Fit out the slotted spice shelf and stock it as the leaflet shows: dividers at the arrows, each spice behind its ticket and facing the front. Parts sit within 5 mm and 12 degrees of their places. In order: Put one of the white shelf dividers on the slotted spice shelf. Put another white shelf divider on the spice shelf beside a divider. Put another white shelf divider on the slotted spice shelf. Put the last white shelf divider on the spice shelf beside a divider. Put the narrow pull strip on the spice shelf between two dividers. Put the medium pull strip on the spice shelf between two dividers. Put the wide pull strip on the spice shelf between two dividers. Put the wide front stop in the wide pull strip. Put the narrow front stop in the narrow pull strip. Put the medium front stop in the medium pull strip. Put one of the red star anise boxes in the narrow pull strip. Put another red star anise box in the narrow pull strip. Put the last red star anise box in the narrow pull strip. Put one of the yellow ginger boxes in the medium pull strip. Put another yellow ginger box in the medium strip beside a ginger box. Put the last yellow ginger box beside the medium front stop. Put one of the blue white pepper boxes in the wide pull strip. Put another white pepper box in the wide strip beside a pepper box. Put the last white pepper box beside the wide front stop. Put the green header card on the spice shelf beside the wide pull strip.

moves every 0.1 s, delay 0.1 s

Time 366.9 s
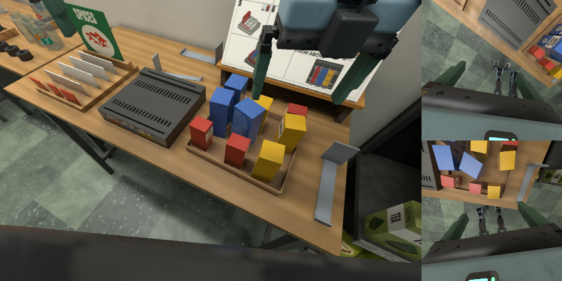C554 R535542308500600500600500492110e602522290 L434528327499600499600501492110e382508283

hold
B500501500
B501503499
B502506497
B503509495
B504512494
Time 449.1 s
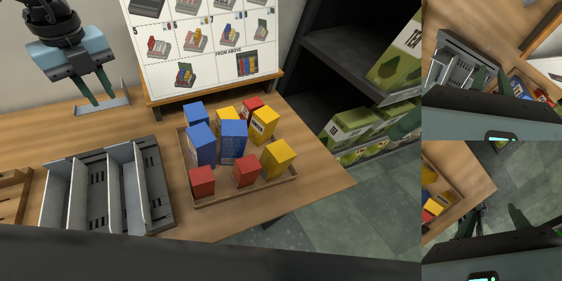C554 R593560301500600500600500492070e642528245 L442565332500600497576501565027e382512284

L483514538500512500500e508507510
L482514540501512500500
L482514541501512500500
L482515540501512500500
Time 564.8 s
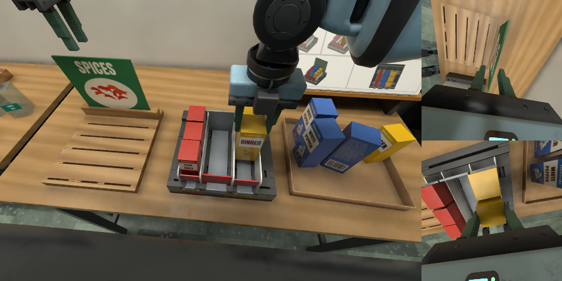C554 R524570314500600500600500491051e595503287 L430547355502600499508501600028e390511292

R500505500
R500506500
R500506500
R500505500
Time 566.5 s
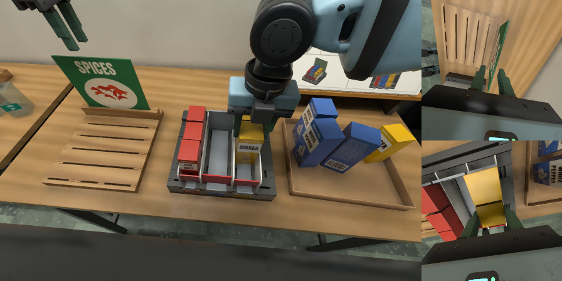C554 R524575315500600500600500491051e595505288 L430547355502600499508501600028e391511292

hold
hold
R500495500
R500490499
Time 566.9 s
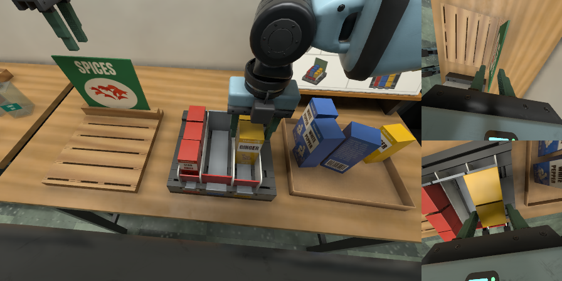C554 R524574314500600500600500491063e595505288 L430547355502600499508501600028e391511292

R500484499
R500480500
R499482501
R499487501
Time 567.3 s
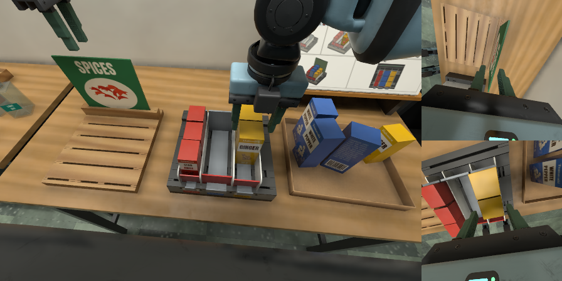C554 R524567314500600501600500491063e595502287 L430547355502600499508501600028e391511292

R500494500
hold
R500500500
hold
R500500500
R505499500500501500500
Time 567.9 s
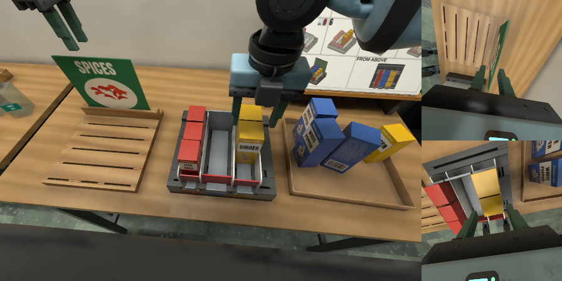C554 R524565314500600500600500491063e595501286 L430547355502600499508501600028e390511292

R511497501500503500500
R518495502500504500500
R526494502500506500500e519497488
R534494503500510500500
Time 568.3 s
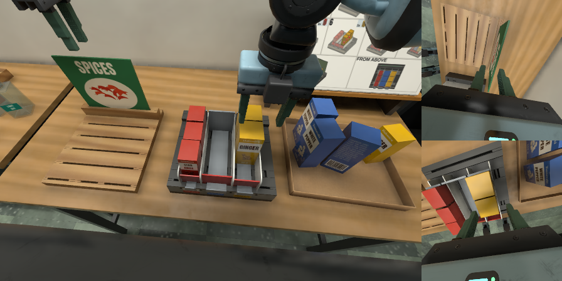C554 R528563315500600500599500487063e599501284 L430547355502600499508501600028e391511292

R539496504500514500505
R541499504500516500500
R540500503500517500500e526502481
R540500502499518500500
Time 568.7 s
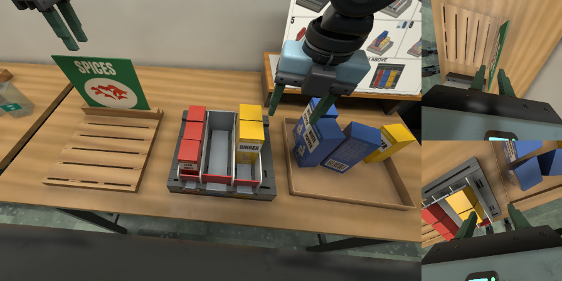C554 R545562316500600501595500468068e611502277 L430547355502600499508501600028e390511292

R540500503500518500500
R540501503500517499500
R540500504500517499500
R540500504500517500500
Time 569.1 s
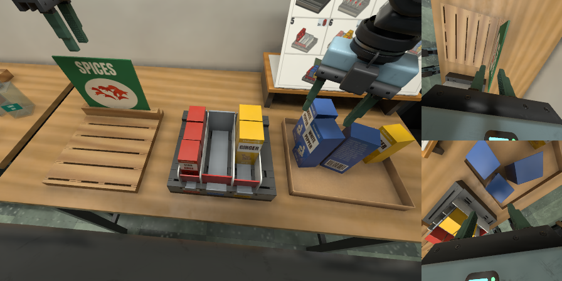C554 R563562318500600500583500444068e622504268 L430547355502600499508501600028e390511292

R540499504500517500500e519514482
R541499504500517500500
R541500503500518500504
R540499503500518499500
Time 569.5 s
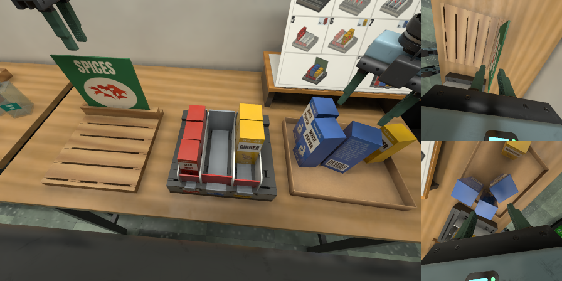C554 R581561319500600500565500424068e630509259 L430547355501600499508501600028e390511292

R540501503500517499500
R541501504500517500500e510504485
R541501504500517500500
R540500504500517499500
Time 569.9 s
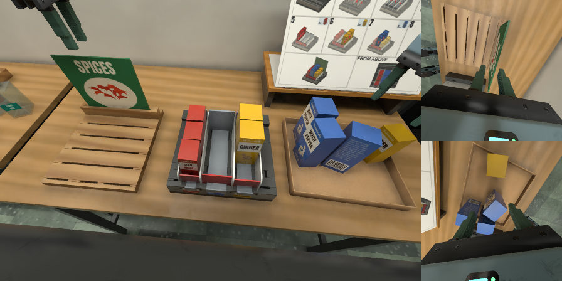C554 R599562320500600500542500409072e636513252 L430547355502600499508501600028e391511292

R539503503499517499500
R532511503500514500500
R523522502501510500500
R513527501
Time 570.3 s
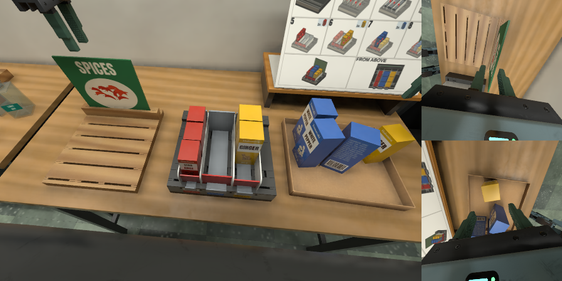C554 R615564322500600500519500402072e639517249 L430547355502600499508501600028e390511292

R504528500500501499500
R500526499e501505500
R499524500
R499523500
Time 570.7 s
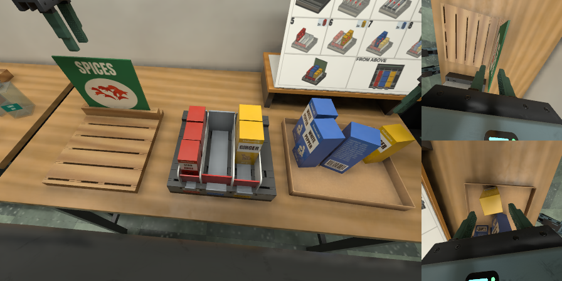C554 R619576322501600500515500401072e640520248 L430547355502600499508501600028e390511292

R500523500
R501519500
R500513500
R500507500
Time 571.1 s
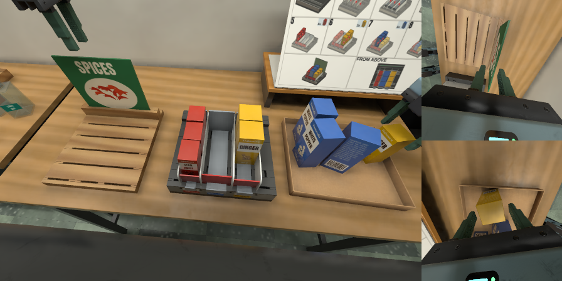C554 R619586322501600500515500401072e640523248 L430547355502600499508501600028e390511292

hold
hold
R500499500500500500474
hold
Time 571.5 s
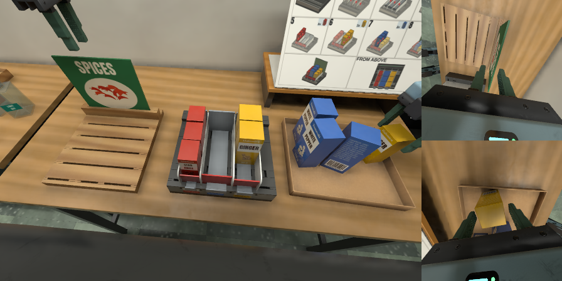C554 R619587322501600500515500401072e640524248 L430547355502600499508501600028e390511292

R500500500
hold
hold
hold
R500500500500500500494
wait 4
R500495500
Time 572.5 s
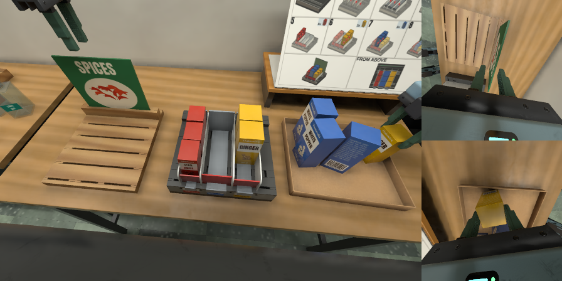C554 R619587322500600500515500401051e640524248 L430547355502600499508501600028e391511292

R500489500
R500480501
R500472500e498489499
R499464500
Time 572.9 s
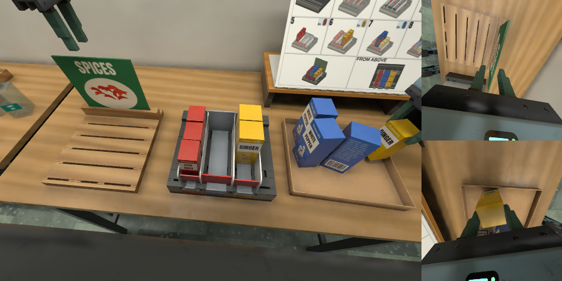C554 R619581322500600500515500401051e640523248 L430547355502600499508501600028e390511292

R499458500
R500454501
R500454501
R497454500500499500500e494481503
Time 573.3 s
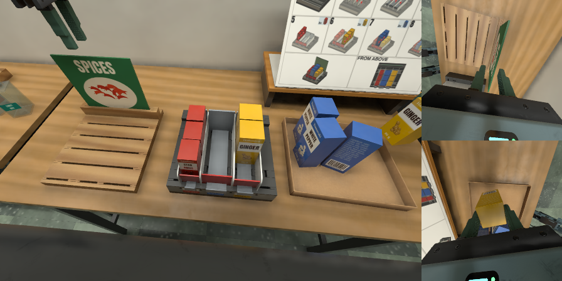C554 R619561322500600500515500401051e639516247 L430546355502600499508501600028e391511292

R491456498500497500500
R478470495500492500500
R465488491499486500500
R458496490500483500500
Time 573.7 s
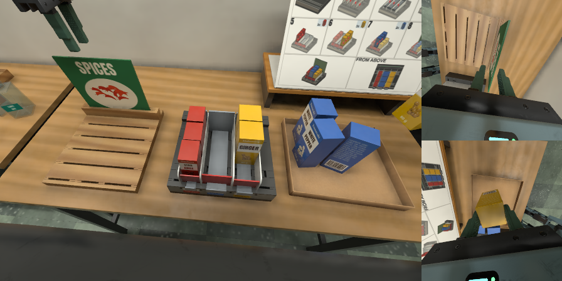C554 R612547321500600500524500403051e637511249 L430548355502600499508501600028e391511292

R456499490500483500500e494492506
R457500490500483501500
R458499491500483501500
R459500491499483500500
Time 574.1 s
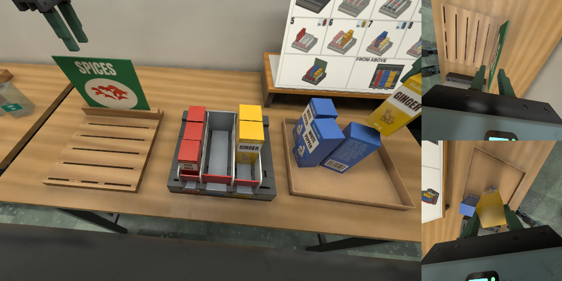C554 R593546316500600501548500412051e634507252 L430547355502600499508501600028e391511292

R458500490500483500500e488489512
R458500490500483501500
R458499490500483501500
R458500489500483500500e485498520
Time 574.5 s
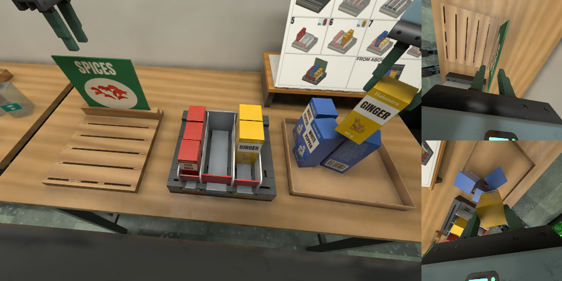C554 R574546312500600500570500428051e629503257 L430547355502600499508501600028e391511292

R457500490500483500500
R457500490499483500500
R457500490500483501500
R458500490500483501500
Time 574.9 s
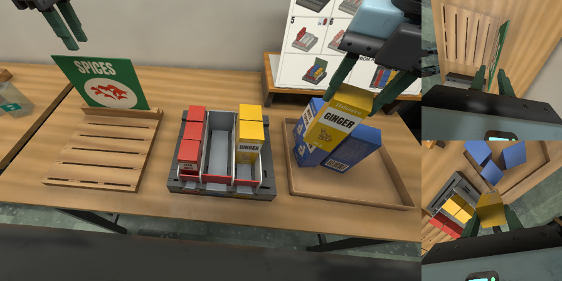C554 R555546307501600500586500449051e621501266 L430547355501600499508501600028e391511292

R458500490500483500500
R458500491500483500500e471490519
R458500491500483500500
R461503491500484501500
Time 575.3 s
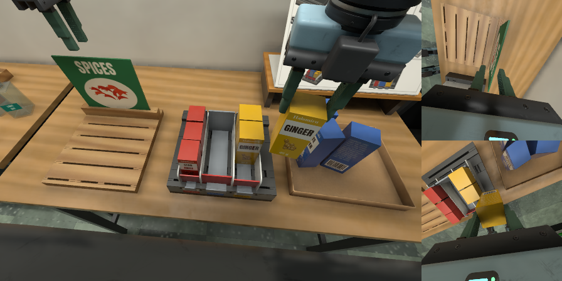C554 R536546303500600500596500473051e610498275 L430547355502600499508501600028e391511292

R466507491500486501500
R478514495500491500500
R489520498500496500500
R496522499e498507504
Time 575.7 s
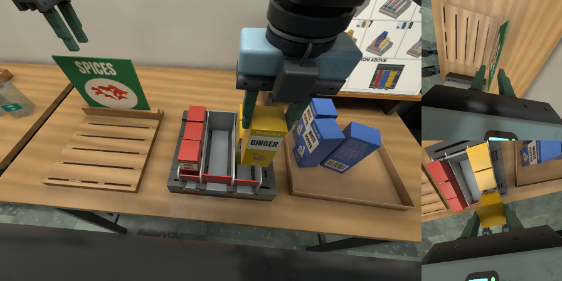C554 R523551300500600500600500491051e599498282 L430547355502600499508501600028e391511292

R499521500
R500516500
R500511500
R500506500
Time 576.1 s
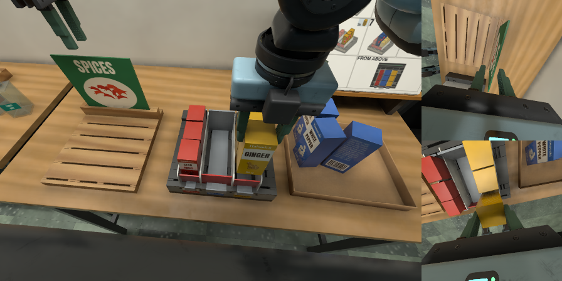C554 R523559300500600500600500491051e598500284 L430546355502600499508501600028e391511292

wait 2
R500500500
R500501502
R500502504500500499500
R500502504
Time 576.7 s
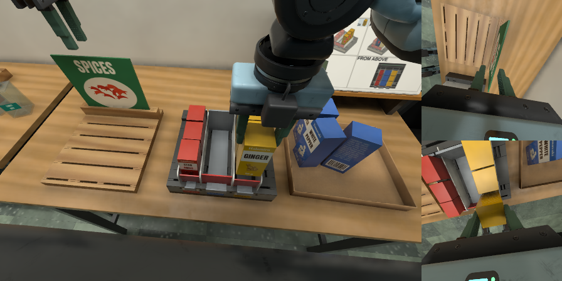C554 R523560300500600500600500491051e598501284 L430546355502600499508501600028e391511292

hold
R500502500
R500504500
R500505500
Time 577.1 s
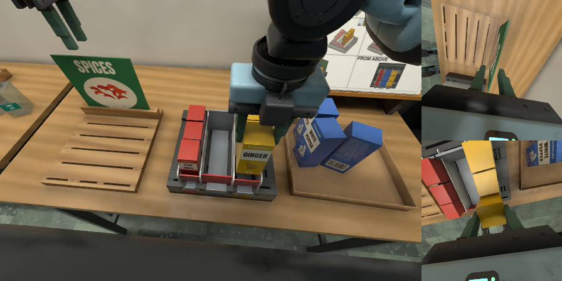C554 R523561301501600500600499491051e598501285 L430546355502600499508501600028e391511292

R500505500
R500506500
R501506500
R501505500
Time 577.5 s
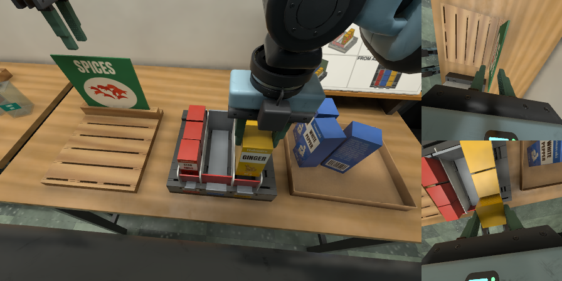C554 R523563301501600500600499491051e598503286 L430546355502600499508501600028e391511292

R500505500
R499505500
R500505500
R500505500
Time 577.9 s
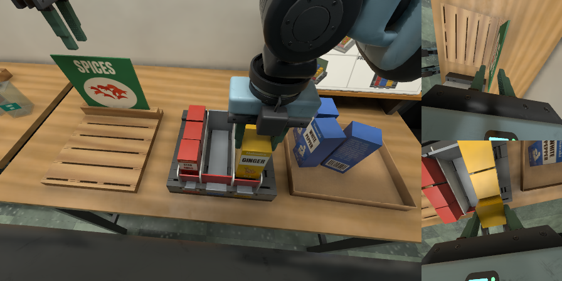C554 R523566301501600500600499491051e598504286 L430546355502600499508501600028e391511292

R500505500
R500505500
R500506500
R500506500e500499500
